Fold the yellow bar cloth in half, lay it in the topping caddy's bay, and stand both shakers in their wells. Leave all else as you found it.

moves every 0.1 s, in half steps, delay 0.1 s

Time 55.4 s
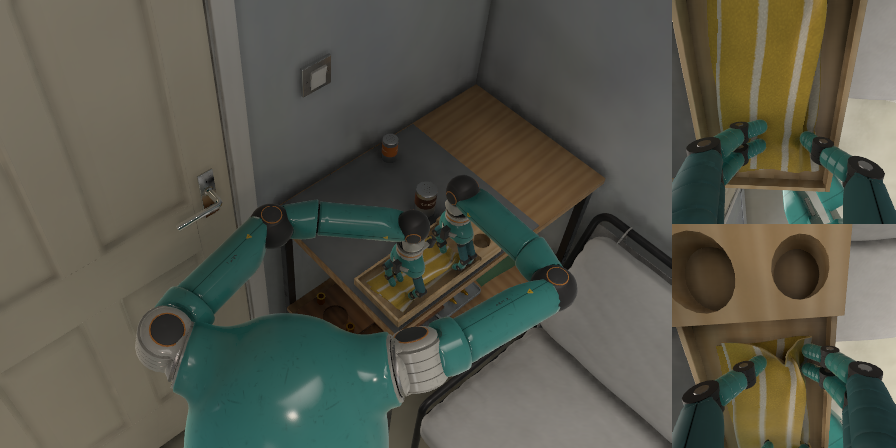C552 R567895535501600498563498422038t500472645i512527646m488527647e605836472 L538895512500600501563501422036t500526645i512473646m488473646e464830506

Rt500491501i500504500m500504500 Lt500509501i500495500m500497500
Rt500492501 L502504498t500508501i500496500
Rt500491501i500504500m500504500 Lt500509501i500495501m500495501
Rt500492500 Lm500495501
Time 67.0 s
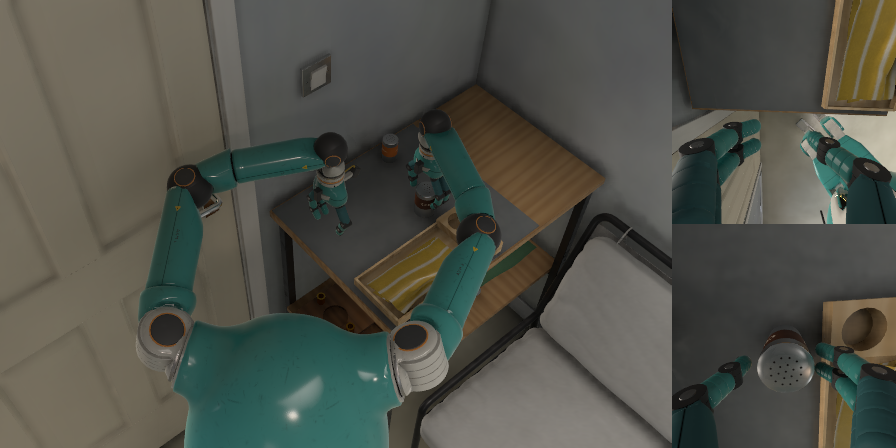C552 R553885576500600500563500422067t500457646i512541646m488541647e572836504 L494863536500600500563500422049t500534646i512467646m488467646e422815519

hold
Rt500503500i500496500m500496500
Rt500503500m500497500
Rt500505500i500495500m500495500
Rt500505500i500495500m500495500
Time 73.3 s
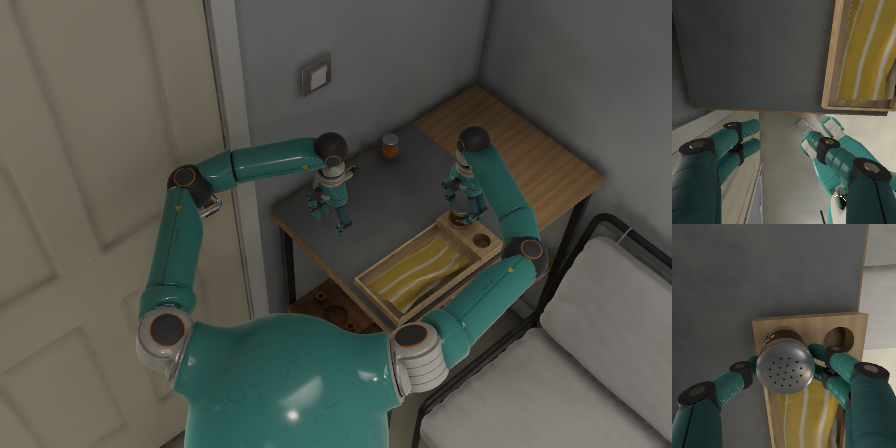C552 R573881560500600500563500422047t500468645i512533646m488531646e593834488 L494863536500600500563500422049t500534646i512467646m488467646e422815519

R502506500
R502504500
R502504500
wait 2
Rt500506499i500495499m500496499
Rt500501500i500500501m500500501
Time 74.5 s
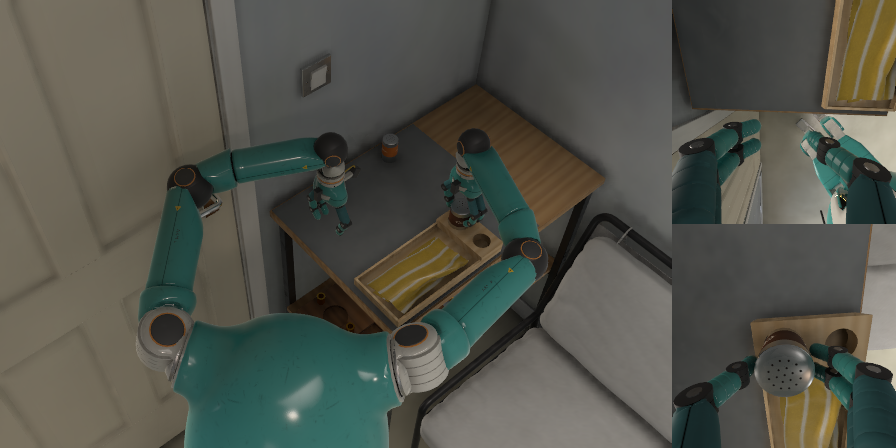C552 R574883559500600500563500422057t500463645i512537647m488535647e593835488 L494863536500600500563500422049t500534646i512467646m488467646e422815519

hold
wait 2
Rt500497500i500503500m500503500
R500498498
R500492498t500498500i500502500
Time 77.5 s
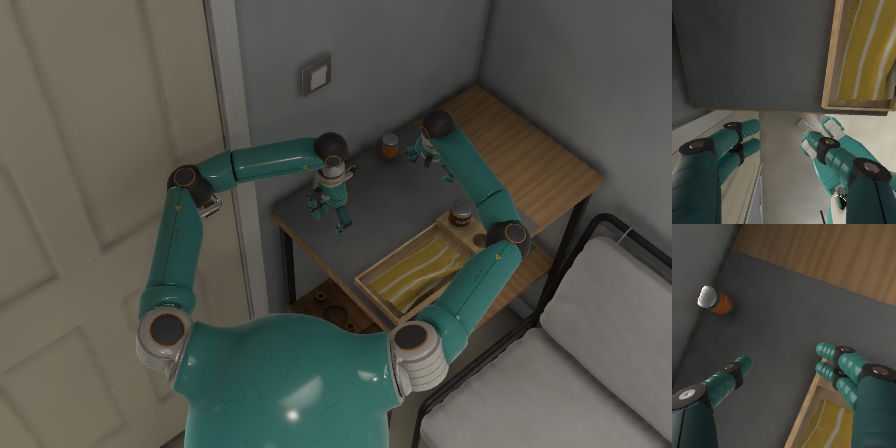C552 R554866583505593537593509464066t500458645i512542646m488541646e584830497 L494863536500600500563500422049t500534646i512467646m488467646e422815519

R464502541519474494500t500499500i500499500m500499500
R465504543519476494500t500499500
R465510543519476494500t500498500m500501500
R465514543519474494500
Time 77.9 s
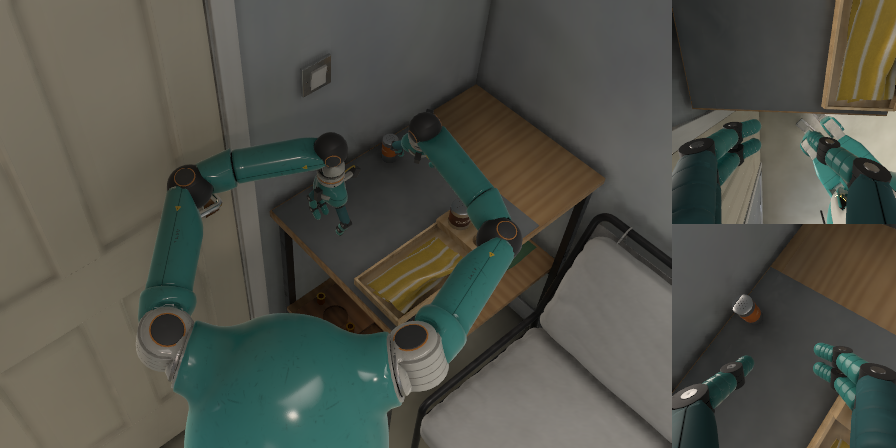C552 R547867591503587549598508481065t500458645i512540646m488540646e581831499 L494863536500600500563500422049t500534646i512467646m488467646e422815519

R467516543519474494500
R471516544521476493500
R471518544521476491500
R473520541519476492500
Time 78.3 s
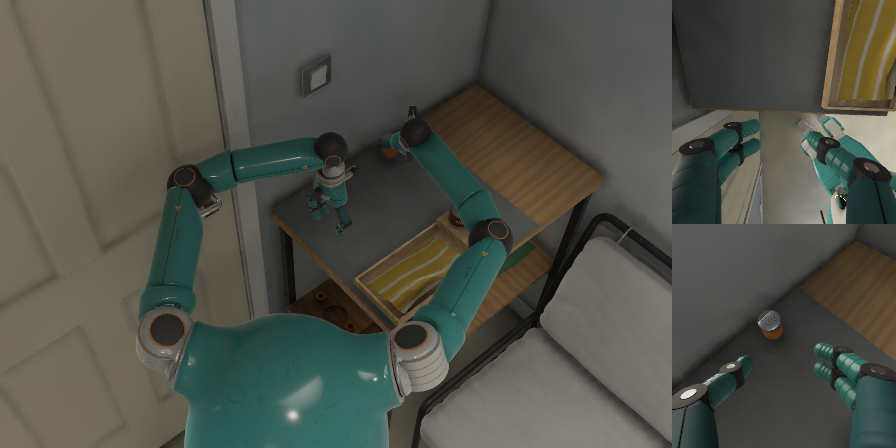C552 R539871602496578562600502503065t500458645i512540646m488540646e577836501 L494863536500600500563500422049t500534646i512467646m488467646e422815519

R474522539513480495500
R483524533
R487520525
R492514520502500502500
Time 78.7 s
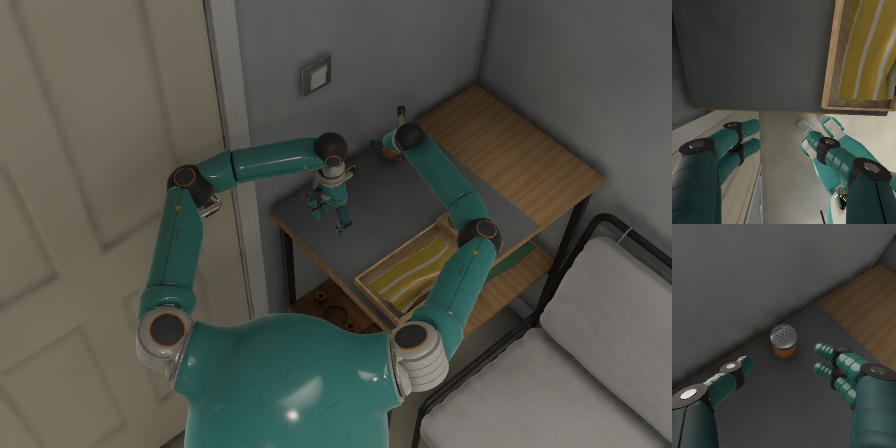C552 R534875610492575566599500512065t500458645i512540646m488540646e571839504 L494863536500600500563500422049t500534646i512467646m488467646e422815519

R497508513
R499504506
hold
hold
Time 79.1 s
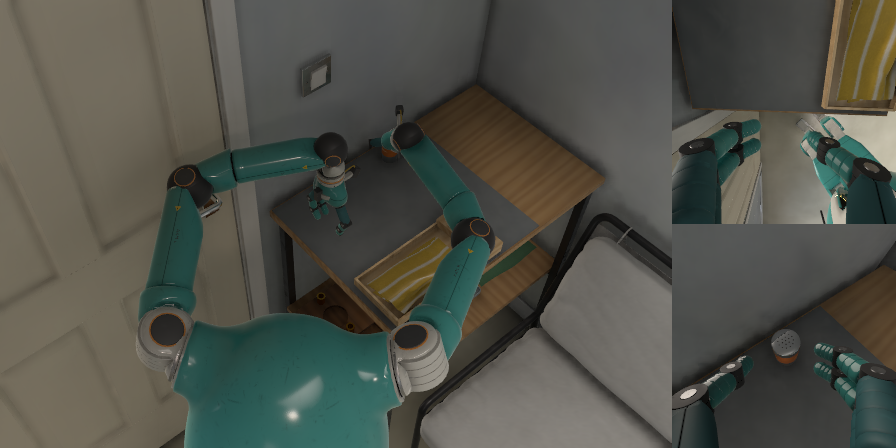C552 R534876612492574566599500512065t500458645i512540646m488540646e569840505 L494863536500600500563500422049t500534646i512467646m488467646e422815519

hold
R500504502
R499510506
R500516510
R501518512t500501500i500499500m500499500
R499522513
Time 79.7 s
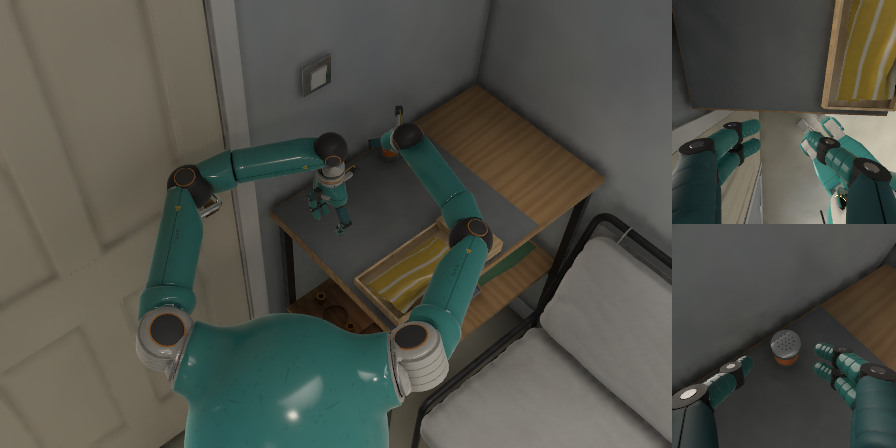C552 R534878613492574566599500512065t500458645i512540646m488540646e568841506 L494863536500600500563500422049t500534646i512467646m488467646e422815519

R499524515t500503500i500497500m500497500
R499524515t500504500
R499522515t500503500i500497500m500497500
R499522515t500503500
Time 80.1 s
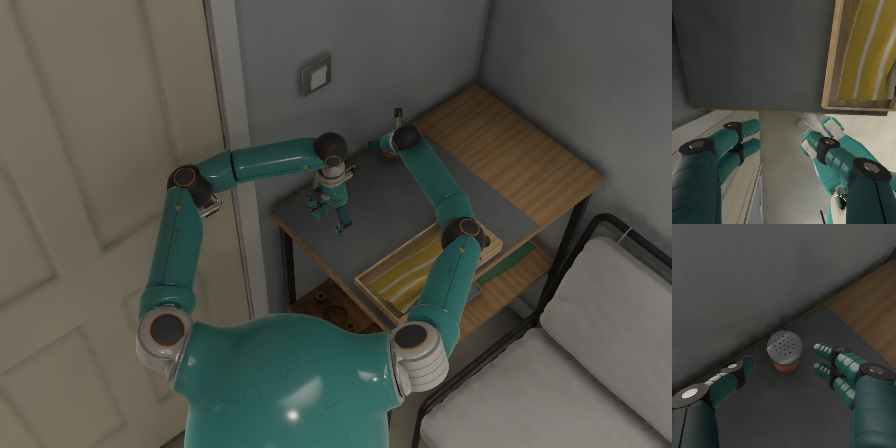C552 R534883616492574566599500512061t500460645i512538646m488539646e564843507 L494863536500600500563500422049t500534646i512467646m488467646e422815519

R501520512t500506500i500495500m500495500
R498516511t500501500i500499500m500499500
R500510508t500505500i500496500m500496500
R499504504t500501500i500499500m500499500
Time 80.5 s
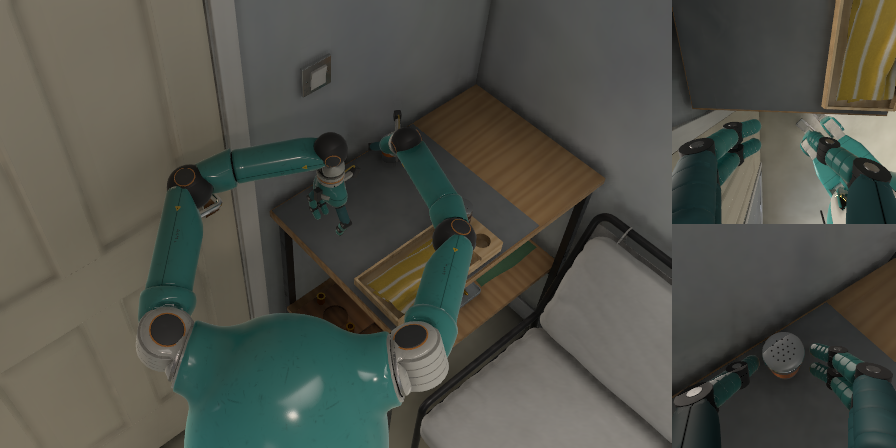C552 R534888619492574566599500512053t500465645i512535647m488535646e560844508 L494863536500600500563500422049t500534646i512467646m488467646e422815519

Rt500501500
Rt500499500
Rt500505500i500495500m500495500
hold
Rt500505500i500495500m500495500
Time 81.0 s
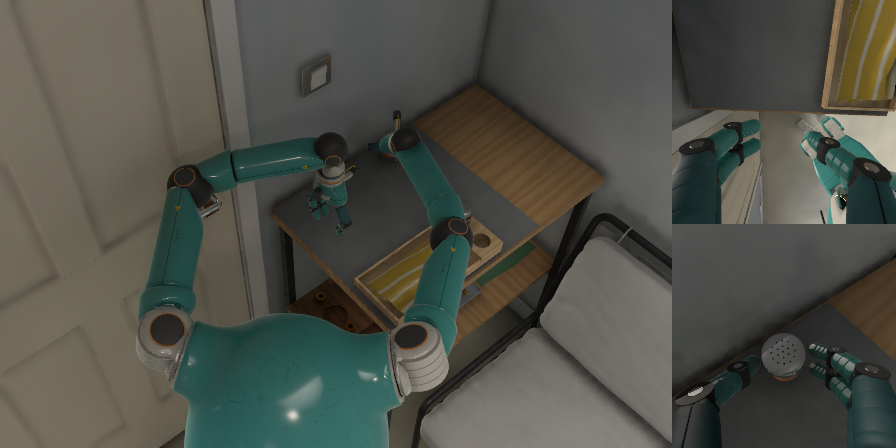C552 R534888619492574566599500512050t500467646i512533647m488534647e559845509 L494863536500600500563500422049t500534646i512467646m488467646e422815519

Rt500505500i500495500m500495500
Rt500505500i500495500m500495500
Rt500505500i500495500m500495500
Rt500499500i500500499m500495500
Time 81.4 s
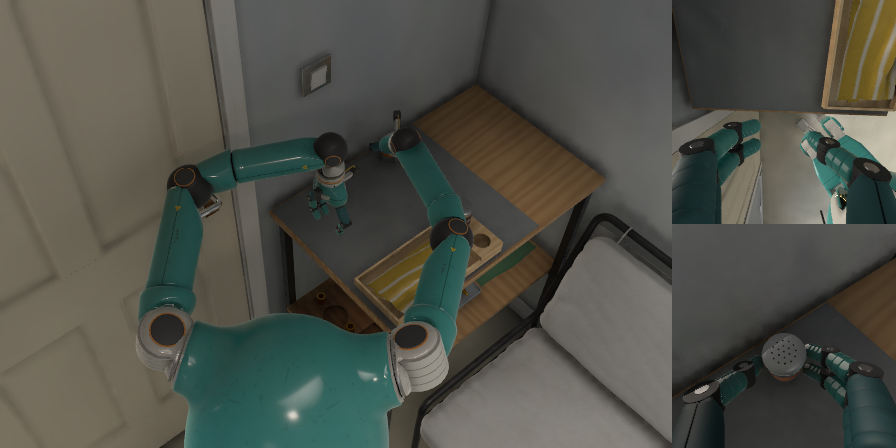C552 R534888619492574566599500512038t500472646i512528647m488527647e559845509 L494863536500600500563500422049t500534646i512467646m488467646e422815519

Rt500501500i500499500m500499500
Rt500506498i500496499m500498499
Rt500512497i500493499m500495499
Rt500514496i500491498m500492498
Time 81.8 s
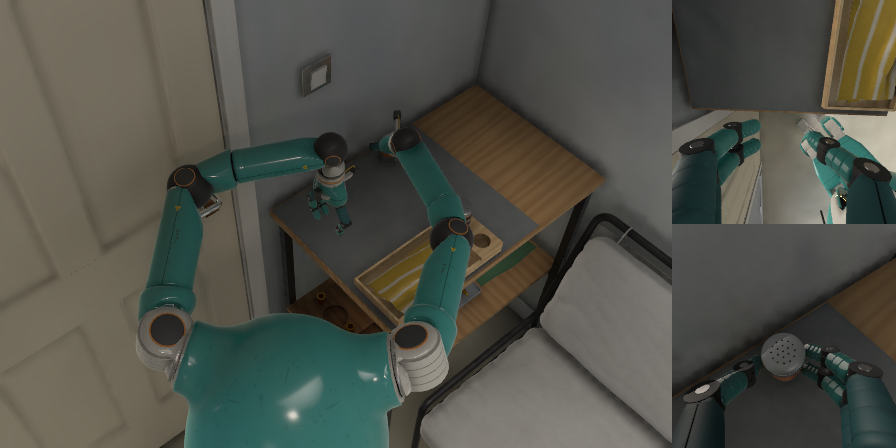C552 R534888619492574566599500512037t500472646i512527647m488525647e559845509 L494863536500600500563500422049t500534646i512467646m488467646e422815519

Ri500490498
hold
Rt500511497
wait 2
R500492500
R500484500
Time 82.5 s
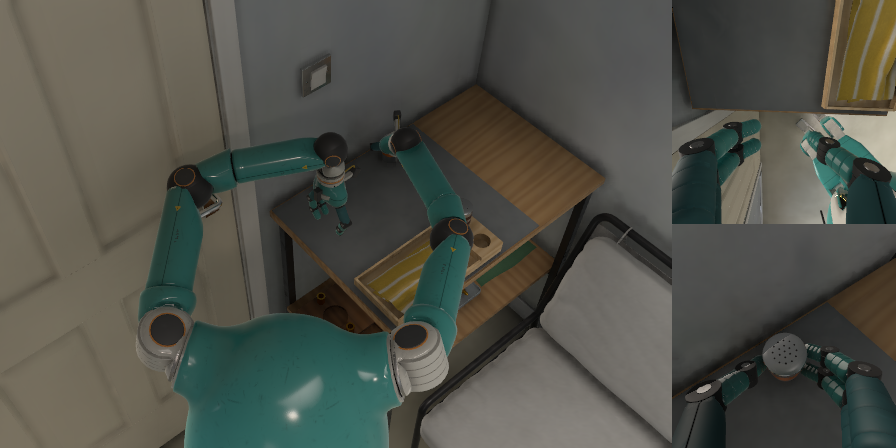C552 R534888619492574566599500512035t500474645i512527647m488525647e559845509 L494863536500600500563500422049t500534646i512467646m488467646e422815519

R502476498
R503474493
R506470490
R509468488
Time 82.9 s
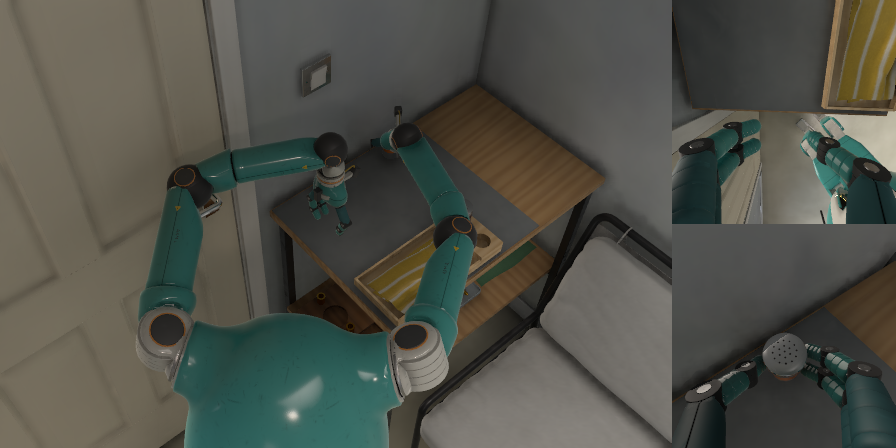C552 R535882618492574567599500512035t500474645i512527647m488525647e562842508 L494863536500600500563500422049t500534646i512467646m488467646e422815519

R514466480
R520466471
R524468464
R529470458
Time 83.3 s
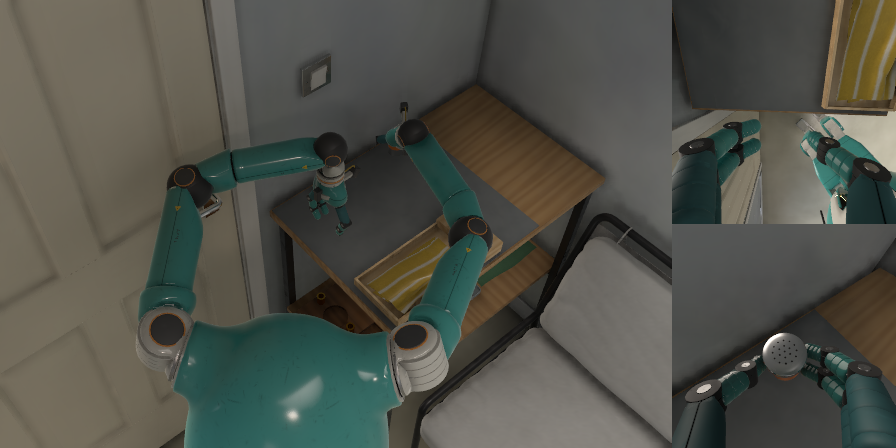C552 R538875612492574567599500512035t500474645i512527647m488525647e571839504 L494863536500600500563500422049t500534646i512467646m488467646e422815519

R533470456
R531472456500500500500
R530474454
R530474454
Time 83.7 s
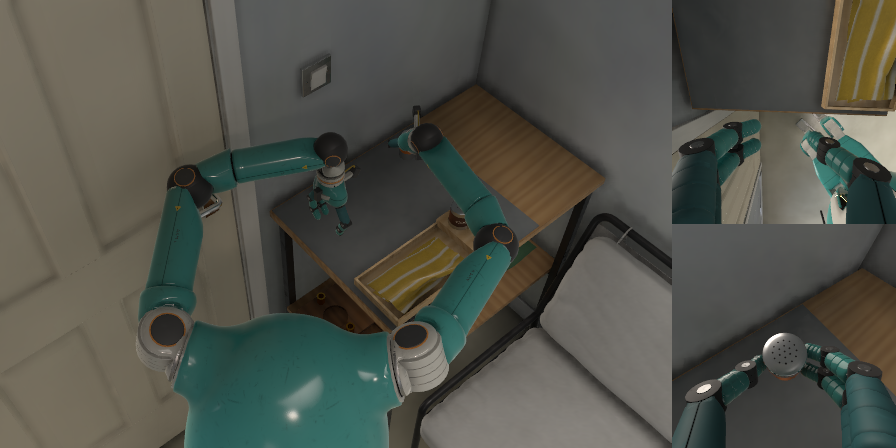C552 R544869604492574567599500512035t500474645i512527647m488525647e580837499 L494863536500600500563500422049t500534646i512467646m488467646e422815519

R532476454
R535478455
R536480453
R533484449
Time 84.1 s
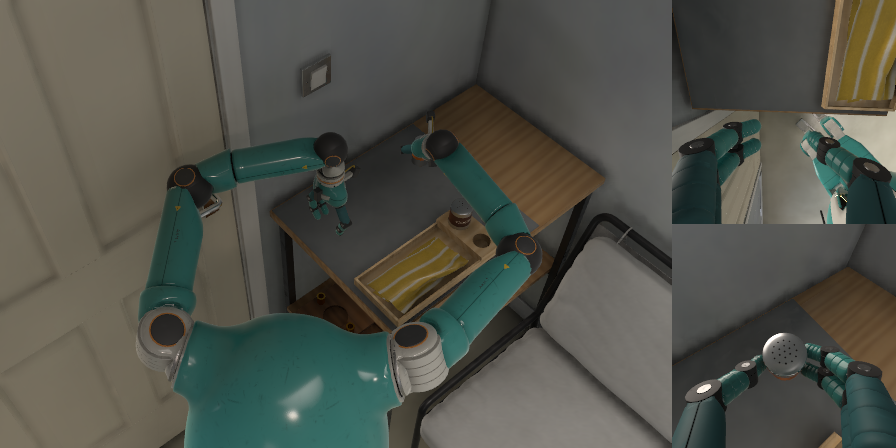C552 R552864593492574567599500512035t500474645i512527647m488525647e591834491 L494863536500600500563500422049t500534646i512467646m488467646e422815519

R532488452
R530492454
R532492454
R532490454
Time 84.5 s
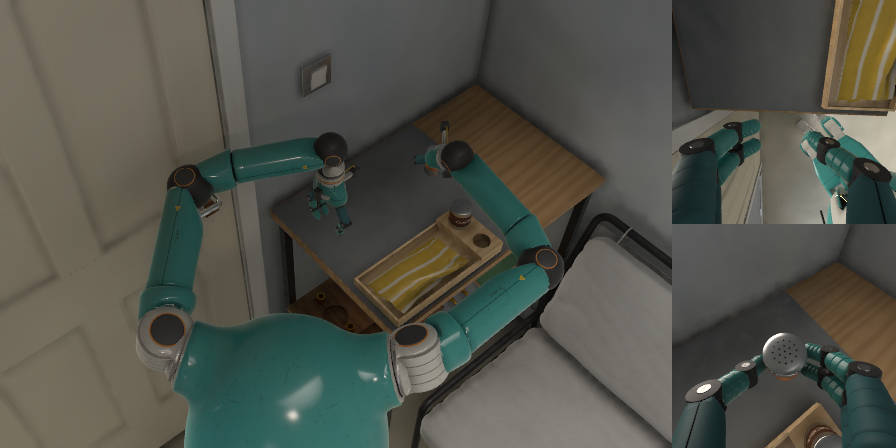C552 R560861581492574567599500512035t500474645i512527647m488525647e601831478 L494863536500600500563500422049t500534646i512467646m488467646e422815519

R532492454
R534494453
R536492453
R538494450
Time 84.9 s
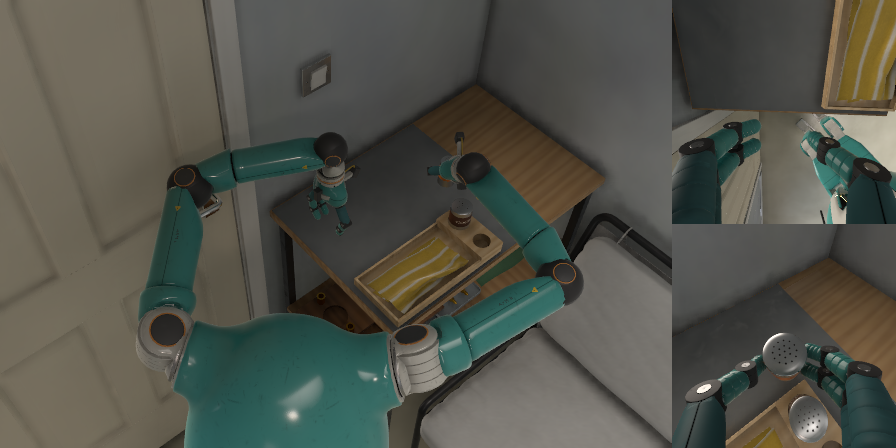C552 R566860572492574567599500512035t500474645i512527647m488525647e606828470 L494863536500600500563500422049t500534646i512467646m488467646e422815519

R536498451
R534500451
R534500453
R537500455
